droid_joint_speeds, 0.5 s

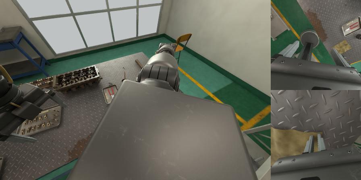R joints -4 80 -91 93 5 -14 10, 39 -583 14, -1 0 -100, -98 19 1, 14. L joints 130 -9 -98 101 -66 36 -155, 380 -75 533, 0 0 -100, 0 -100 0, 110. Torso joints 848. Camera 74 -70 831, 19 -58 -79, -95 -32 0

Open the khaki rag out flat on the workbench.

[-0.05, -0.01, -0.02, 0.00, 0.08, -0.01, -0.01, 0.95, 0.00, 0.00, 0.00, 0.00, 0.00, 0.00, 0.00, 0.00, 0.000]
